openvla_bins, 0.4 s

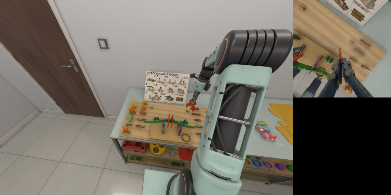R 344 23 717, 1 72 69, 75 -46 47, 3. Base. Camera 736, 0 -73 -68

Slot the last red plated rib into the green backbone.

89 138 92 128 170 166 0 128 128 128
